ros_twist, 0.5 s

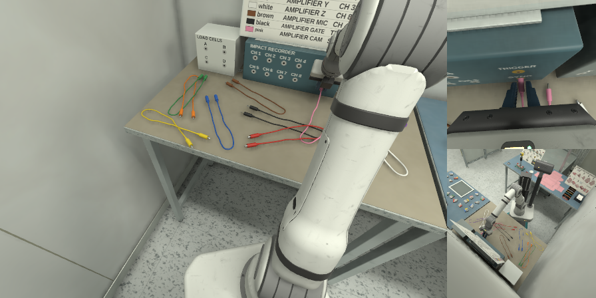R 589 -326 50, 46 -28 -84, -53 -85 0, 17. Base. Head -10 49. Camera 0 136 475, 64 -11 -76, -17 -98 0

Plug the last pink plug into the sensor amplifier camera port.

twist: {linear: {x: -0.015, y: 0.011, z: 0.017}, angular: {x: 0.00, y: 0.00, z: 0.00}}
gripper: {position: 0.022}
cmd_vel: {linear: {x: 0.000, y: 0.000}, angular: {z: 0.000}}
head: {pan: 0.00, tilt: 0.00}
